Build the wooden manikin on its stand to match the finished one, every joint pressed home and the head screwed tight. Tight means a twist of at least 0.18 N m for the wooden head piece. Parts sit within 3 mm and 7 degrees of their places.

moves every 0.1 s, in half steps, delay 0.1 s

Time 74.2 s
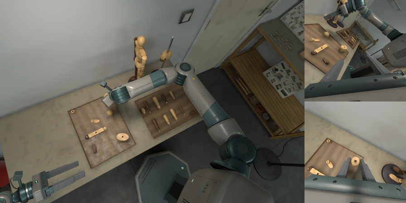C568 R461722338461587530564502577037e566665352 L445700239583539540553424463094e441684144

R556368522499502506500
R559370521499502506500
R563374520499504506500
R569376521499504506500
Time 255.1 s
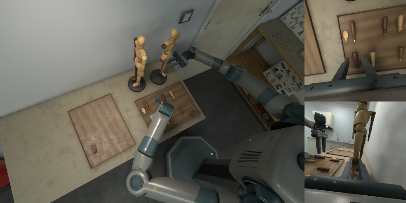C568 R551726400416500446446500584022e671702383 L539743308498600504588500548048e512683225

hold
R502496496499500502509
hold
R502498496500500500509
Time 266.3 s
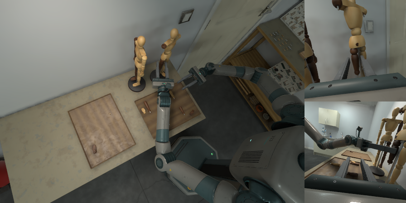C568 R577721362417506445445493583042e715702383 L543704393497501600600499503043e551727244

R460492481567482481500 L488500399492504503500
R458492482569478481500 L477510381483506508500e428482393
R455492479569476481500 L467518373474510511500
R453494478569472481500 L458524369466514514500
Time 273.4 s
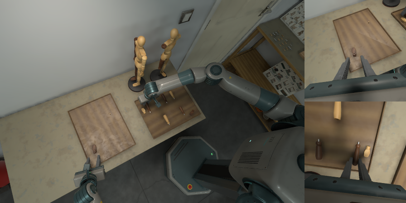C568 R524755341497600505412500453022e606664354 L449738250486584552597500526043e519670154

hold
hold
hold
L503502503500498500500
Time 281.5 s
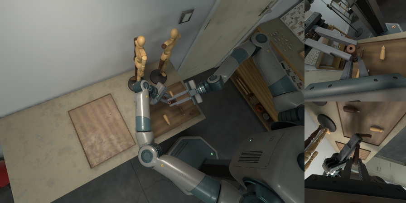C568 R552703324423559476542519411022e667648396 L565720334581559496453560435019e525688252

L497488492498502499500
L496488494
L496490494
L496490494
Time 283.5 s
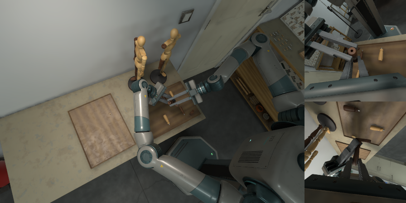C568 R552702324422558476542519411022e667648396 L563717332581559495453559435019e524686252

hold
L499496497500500500509
hold
hold
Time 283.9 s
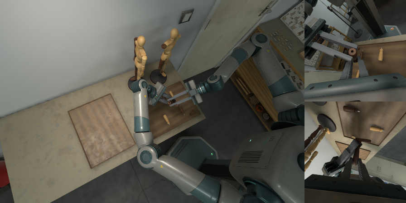C568 R552703324423559476542519411022e667648396 L563717332581559495453559435019e524686251

L503500499
hold
L504500500
hold
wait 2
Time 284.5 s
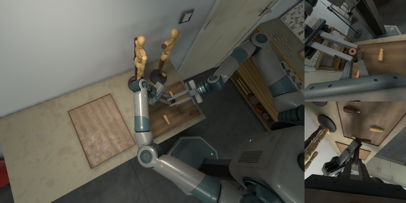C568 R552703324423559476542519411022e667648396 L563717332581559494453559435019e524686252

L502500496500500500523
hold
hold
hold
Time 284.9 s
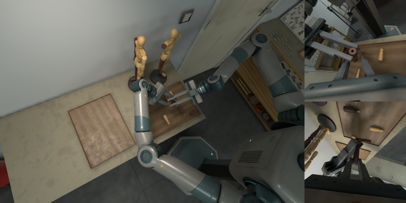C568 R552703324423559476542519411022e667648396 L563717332581558494453559435042e524686252

L501496498
L496494498
L490490498
L474480500
L458468502501496498500
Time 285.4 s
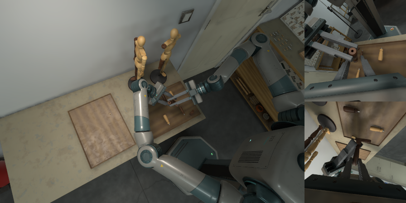C568 R552703324423559476542519411022e667648396 L563717332581558494453559435042e524686252

L446462505498486495500
L441464505495474491500
L445474503489456485500
L451484497487444479500
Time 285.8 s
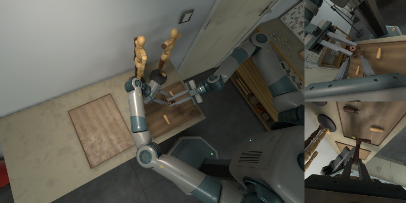C568 R552703324423559476542519411022e667648396 L554712333583556499459559431042e522682251

L461496490483436473500
L466502483483434469500
L473506477483434464500
L477508473483434462500
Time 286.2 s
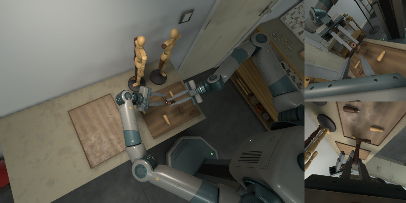C568 R552703324423559476542519411022e667648396 L547710332586546524493556417042e518689236

L482508471483436458500
L487510469484438456500
L494510467485440453500
L499510467487442449500
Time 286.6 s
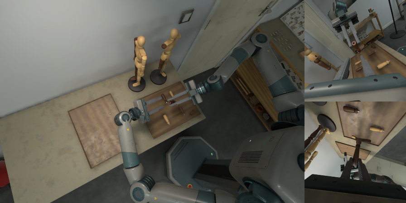C568 R552703324423559476542519411022e667648396 L543712328580530552536544418042e518700212

L505508467490444446500e536552374
L509506469491448444500
L514504471494450443500
L520502474497452440500
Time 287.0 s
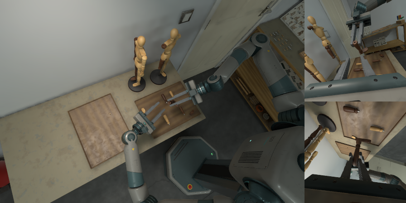C568 R552703324423559476542519411022e667648396 L543714322565512575572522434042e524709190

L528500475501452437500
L534498477503456436500
L540494478508458436500
L543492481511462437500
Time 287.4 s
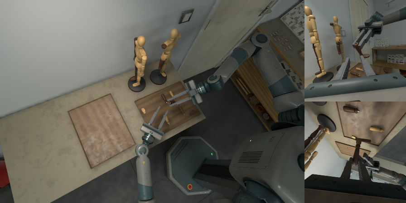C568 R552703324423559476542519411022e667648396 L547714318543494590590493457042e535718174

L545492491514466443500
L541490500514472452500
L531490509510482467500
L521490513506490481500
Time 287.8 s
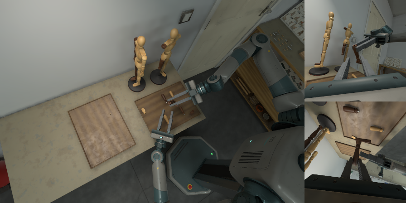C568 R552703324423559476542519411022e667648396 L554713316519477595590464474042e556734168

hold
L507496505502498496500
hold
hold
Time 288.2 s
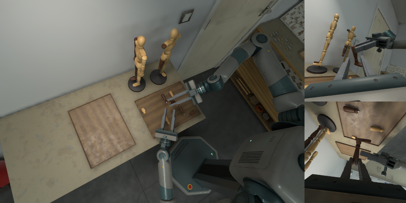C568 R552703324423559476542519411022e667648396 L556712318512473595587457477042e562738170

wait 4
L502498501
hold
hold
hold
L504496506
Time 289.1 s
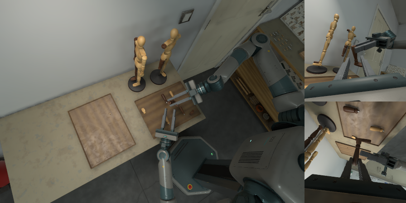C568 R552703324423559476542519411022e667648396 L557712319512473595587457477042e562739170

L505492515502500501500
L506488531502502501500
L506484542
L507482544502502501500
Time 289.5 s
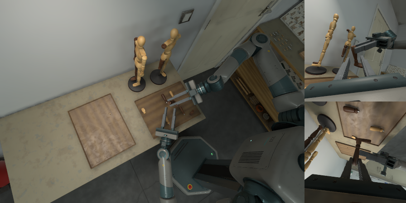C568 R552703324423559476542519411022e667648396 L557711321513472595587458476042e562739173

L508484543
L506486531
L507490520
hold
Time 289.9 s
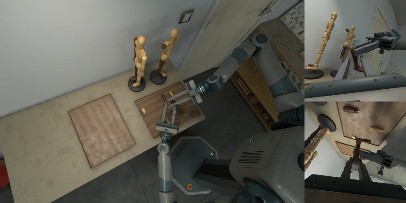C568 R552703324423559476542519411022e667648396 L558709328513471595587458475042e559739180

L503496503
hold
hold
hold
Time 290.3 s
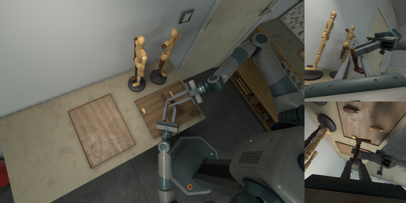C568 R552703324423559476542519411022e667648396 L558708330513471595587458475042e558739182

L501498498500500500460
L501498498500500500460
L501498498500500500472
hold
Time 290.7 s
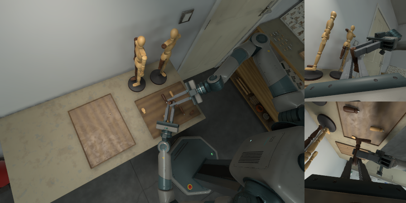C568 R552703324423559476542519411022e667648396 L558708330513471595587458475018e558739182

hold
R503498499
hold
hold
R503498499500500500515
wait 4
L503498497
hold
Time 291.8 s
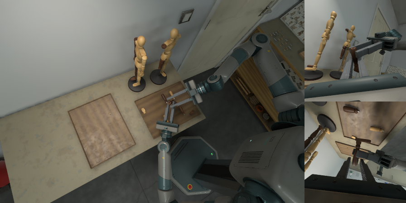C568 R552703324423559476542519411037e667648396 L558708330513472595587458475018e557739182

hold
hold
R509492499 L493500497499500502500
R520484504 L478504495500500504500
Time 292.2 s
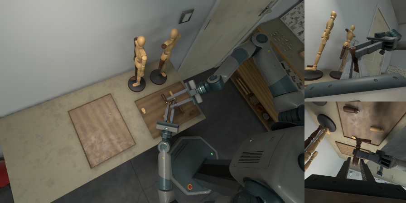C568 R552703324423559476542519411037e667648396 L558708330513472595587458475018e558739181

R539472510 L456514496499500513500
R556466517 L438528504495500522500
R575466528 L426540525490502535500
R588474539e605468508 L426552551486502544500
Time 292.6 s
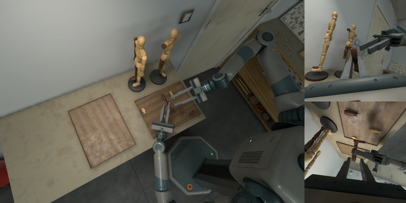C568 R559699327423559476542519411037e673646397 L551712330516474595590465476018e555738181

R594496549e620484505 L436554579482504547500
R597520554e626498501 L449556600479504543500
R592546554e619516496 L465552613477504538500
R588566553 L477554621476504531500
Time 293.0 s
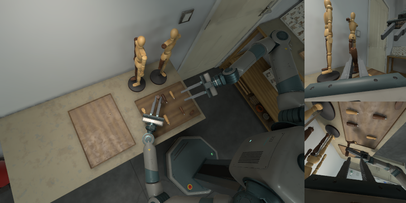C568 R574699335423559476542519411037e692643399 L540721343523488597596486475019e542730192

R582582548 L487552623476504527500
R576588546 L497550625475506522500
R569590542 L506546624477506518500
R560584537 L511542622477504514500
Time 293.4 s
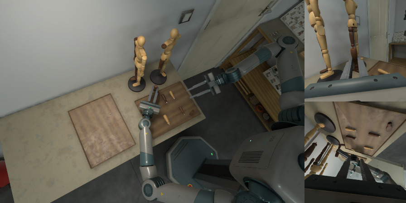C568 R587712344423559476542519411037e711649398 L537730364527505596596497473019e533721212

R547568529 L519536614480504511500
R534550521 L523528603483502510500
R519528510 L526520587489502506500
L526512572
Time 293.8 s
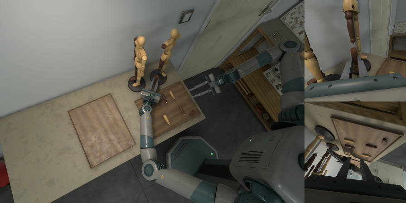C568 R595724350423558476542519411037e721654395 L540736384529517594596500471018e532713234

L522506555
L518502540
L511498526
L507496514
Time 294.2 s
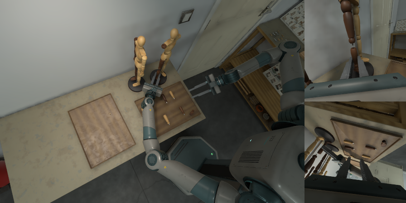C568 R596725350423559476542519411037e722654395 L543738394529519594595500470018e536711246

L502496505
hold
hold
hold
hold
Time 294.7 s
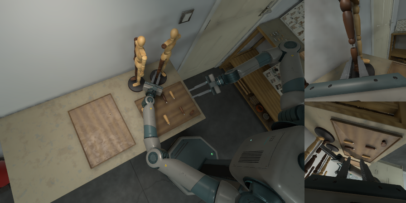C568 R596725350423559476542519411037e722654395 L544738395529519594596500471018e537711248

hold
L500496496
L501496494
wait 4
L501494498
L499490497499500502500
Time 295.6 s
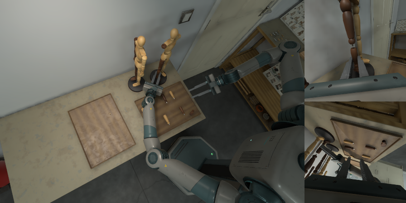C568 R595725350423559476542519411037e722654395 L544738395529519594596500470018e537711248

L499488497
L499488497
L501488498
L501488498
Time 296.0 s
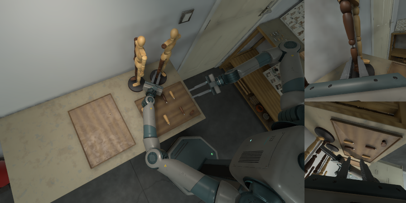C568 R595725350423559476542519411037e722654395 L544737395529519594596501471018e536709248

L501488498
L500488496
L500488496
L502488496
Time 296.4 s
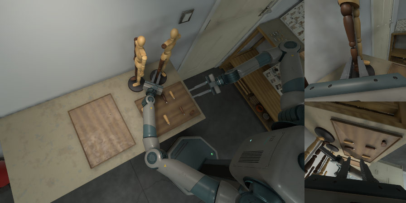C568 R596725350423559476542519411037e722654395 L544735395529519594596501471018e535708248

L502486496
L501486498
L501486498
L501484498500500500500
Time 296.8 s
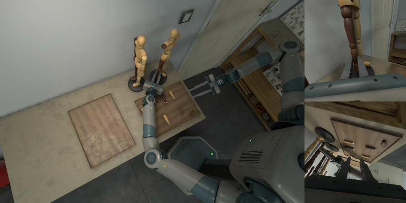C568 R595725350423559476542519411037e722654395 L544734395529520594596501471018e534707247

L502484496
L502482496
hold
L501484498
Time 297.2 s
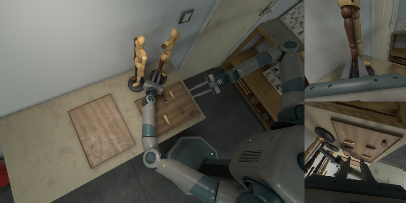C568 R595725350423559476542519411037e722654395 L543734395529521593596501471018e532706247

L502486496
L502488496
hold
hold
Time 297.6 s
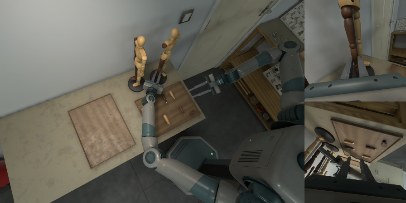C568 R595725350423559476542519411037e722654395 L544733395529521593596501470018e532705247

L502488496503498499509
hold
L501490494503500499509
hold
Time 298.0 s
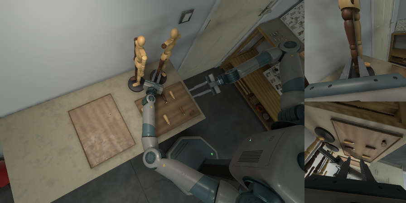C568 R595725350423559476542519411037e722654395 L544733395528521594596501471020e532705247

L500502496500500500509
L500504496
hold
L502506494
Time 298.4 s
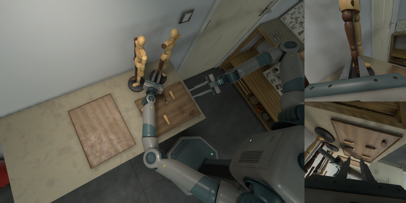C568 R596725350423559476542519411037e722654395 L543732395528519594596501471021e533706247

L502506496
hold
hold
hold
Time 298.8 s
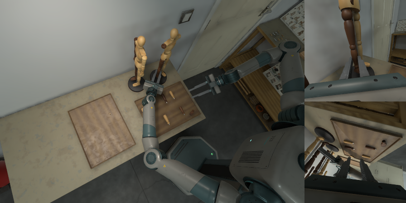C568 R596725350423559476542519411037e722654395 L544733395528520594596501471021e533706247

hold
R504498500495506496500 L499496493500500500521
R509500504488514493500 L497496488
R514500513477526484500 L490492472
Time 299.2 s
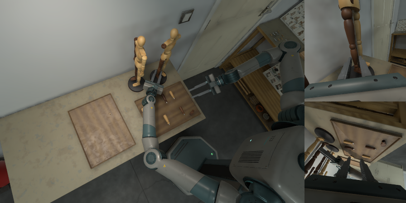C568 R596725350423559477541517410037e722654395 L543733395528520594596501471041e533706247

R519502517468538478500 L485486454
R519500521462546473500 L482474429494504499500
R521502522458552471500e504494500 L486464411484508496500
R525502524456556470500e503490499 L496454403468514493500e409372444
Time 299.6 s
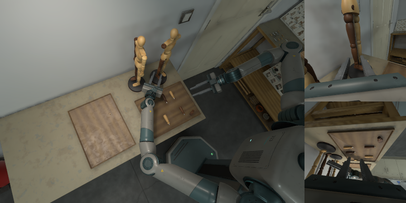C568 R599725354427565481521496402037e724654394 L541731387529521593596500470042e528705241

R525502524458558471500 L511454403452516490500e413334465
R527502523459558474500 L528462410438516493500e431316494
R525502524461558475500 L540476417428512495500e456312522
R525502524463558475500 L550492428426502501500
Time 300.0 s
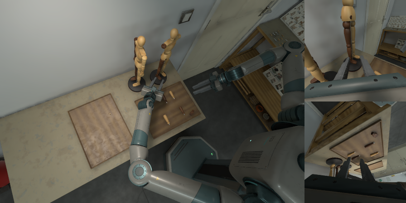C568 R603726358433573488485471406037e725653394 L544724372538543582592486464042e514680233

R524502521464558476500 L555504437428492506500
R523500518469556480500 L554514445436482512500
R522500516474550485500 L549518451448474515500
R520500515478544486500 L543518455457468519500
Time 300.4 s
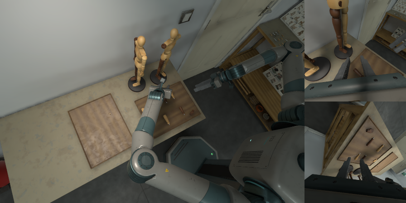C568 R607727362440580494451457424037e725653394 L553725362533572561594476477042e512647242

R515500511483534488500 L532518459466466518500e583348592
R509498508488524493500 L522516464474464515500e572396572
R505498504493516495500 L516516468481464514500e542456544
R502498501495512496500 L513518469484464513500e520502530
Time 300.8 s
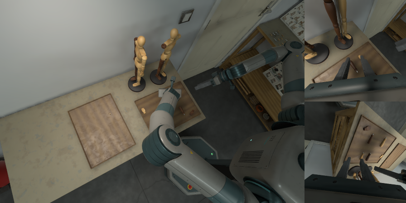C568 R609727365444583497435454439037e725653394 L559728356515585551599483499042e524620257

R501498498497508497500 L511524468485454515500e501542522
L504532465486442518500e507552534
L497540472490440518500e516552544
L489546485495448517500e526548552
